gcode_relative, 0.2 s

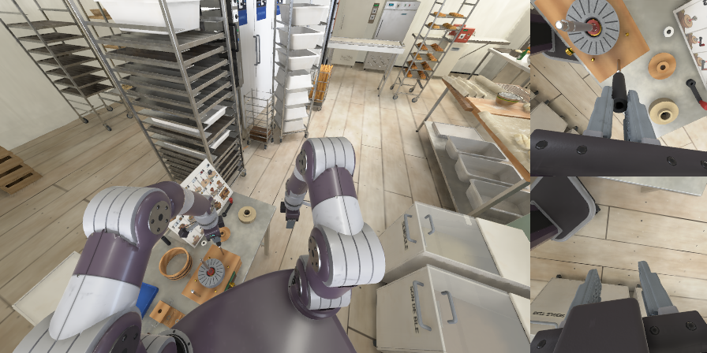R 333 -281 283, 0 1 -100, 90 -44 0, 50. L 378 30 290, 0 0 -100, 100 -1 0, 19. Base. Camera 16 -32 976, 63 -26 -73, -39 -92 0

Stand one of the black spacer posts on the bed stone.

T2 G91 G1 X-0.1 Y-0.1 Z-4.4 A0.0 B0.0 C0.0 S0.0
